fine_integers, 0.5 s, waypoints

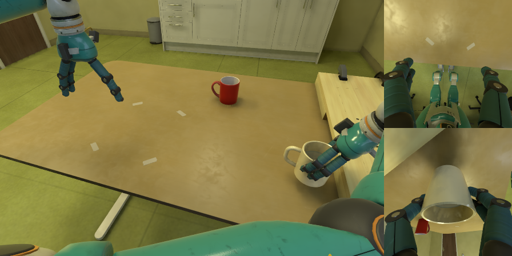R 547 -581 820, 20 37 -91, -88 47 0, 71, tips 0 -45 145, 12 43 146, -12 42 146. L 507 -10 960, 0 0 -100, 0 -100 0, 126, tips 0 75 145, 12 -74 147, -12 -74 147. Camera 105 -394 1239, 74 23 -63, 27 -96 -2
54700,-58055,82048,-14161,23583,3120,7056,0,-4520,14509,1152,4304,14639,-1151,4188,14644,50704,-959,96037,-31415,-24,5,12610,0,7515,14544,1152,-7408,14653,-1151,-7408,14653

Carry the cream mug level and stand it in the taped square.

58375,-40380,82335,-15181,23008,3353,5591,0,-912,13703,1152,1097,13941,-1151,1093,13945,50682,-925,96047,-31419,-24,2,12610,0,7515,14544,1151,-7408,14653,-1152,-7408,14653
